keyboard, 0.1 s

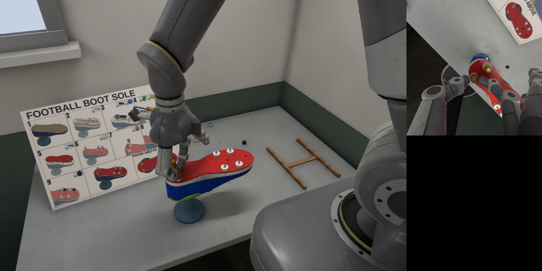R -73 458 493, 0 100 0, 37 0 93, 17, tips 0 -21 175, 30 117 163, 0 19 178, -30 119 162. Base. Camera 656, -1 59 81, 100 2 0

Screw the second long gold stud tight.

> q11 index 0 1 -1
